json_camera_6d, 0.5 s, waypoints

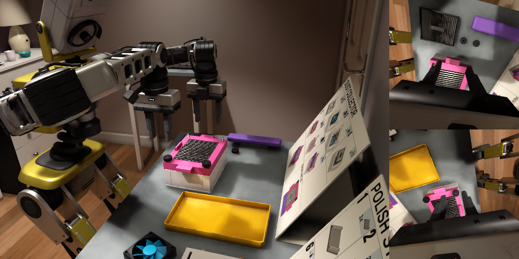R -89 14 863, 6 90 42, -93 -11 36, 36. L 42 -34 1033, 6 90 43, 93 10 -34, 58. Base. Camera 1351, -6 -90 -43
{"right": {"position": [-0.089, 0.014, 0.863], "rotation": [-0.373, 0.412, -0.832, -0.926, -0.112, 0.360], "gripper": 0.036}, "left": {"position": [0.042, -0.034, 1.033], "rotation": [0.355, -0.418, 0.837, 0.933, 0.104, -0.344], "gripper": 0.058}, "base": [0.000, 0.000, 0.000]}

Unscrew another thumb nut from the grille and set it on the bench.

{"right": {"position": [-0.078, 0.049, 0.904], "rotation": [-0.733, 0.325, -0.598, -0.678, -0.279, 0.680], "gripper": 0.036}, "left": {"position": [0.041, -0.034, 1.033], "rotation": [0.355, -0.417, 0.837, 0.933, 0.104, -0.344], "gripper": 0.058}, "base": [0.000, 0.000, 0.000]}
